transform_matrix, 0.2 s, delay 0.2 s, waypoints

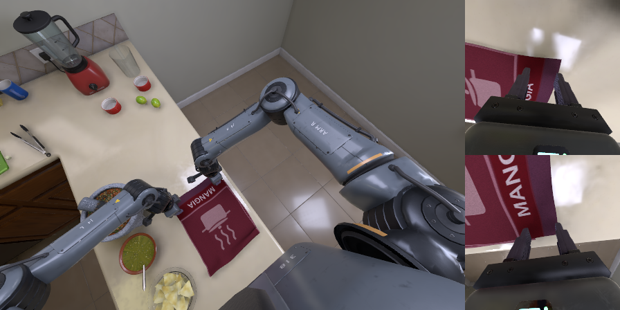R 413 -74 39, -2 0 -100, 100 4 -2, 50. L 404 141 40, -2 0 -100, 100 3 -2, 50. Base. Camera 205 -33 839, 29 -21 -93, -59 -81 0
right matrix: -0.037 0.999 -0.016 0.413 0.999 0.037 0.002 -0.074 0.002 -0.015 -1.000 0.039; gripper: 0.050
left matrix: -0.034 0.999 -0.021 0.404 0.999 0.035 0.002 0.141 0.003 -0.020 -1.000 0.040; gripper: 0.050
base: 0.000 0.000 0.000

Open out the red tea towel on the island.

right matrix: -0.055 0.998 -0.016 0.413 0.998 0.055 0.001 -0.071 0.002 -0.015 -1.000 0.013
left matrix: -0.052 0.998 -0.021 0.400 0.999 0.052 0.002 0.144 0.003 -0.020 -1.000 0.013
